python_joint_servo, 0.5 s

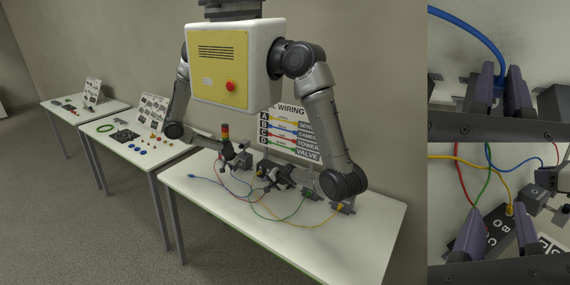R joints -12 33 -55 99 53 -26 14, 171 -58 130, 12 74 -67, -21 67 71, 34. L joints -18 23 -30 88 -4 -46 40, 253 231 47, 34 1 -94, -2 100 0, 15. Torso joints 737. Base. Camera -674 -573 876, 61 64 -47, 70 -72 -6
right.servo_j([-0.206, 0.581, -0.953, 1.726, 0.929, -0.454, 0.244])
right.gripper.move(0.034)
left.servo_j([-0.312, 0.396, -0.523, 1.540, -0.063, -0.794, 0.704])
left.gripper.move(0.015)
torso.move(0.737)
base.move(0.000, 0.000, 0.000)

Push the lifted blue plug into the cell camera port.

right.servo_j([-0.206, 0.587, -0.958, 1.728, 0.934, -0.447, 0.234])
left.servo_j([-0.298, 0.390, -0.520, 1.530, -0.059, -0.800, 0.703])
left.gripper.move(0.000)
